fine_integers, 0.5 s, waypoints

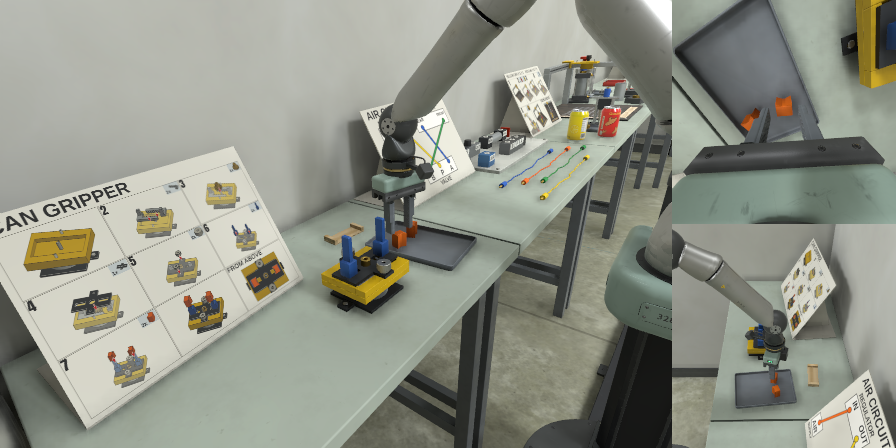R 141 -498 858, 0 0 -100, 96 -27 0, 40. Camera 804 -42 1229, -65 -64 -41, -67 73 -8
14150,-49754,85815,24986,19021,25,4020

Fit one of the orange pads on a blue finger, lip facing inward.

14173,-49820,82374,24910,19135,32,4020
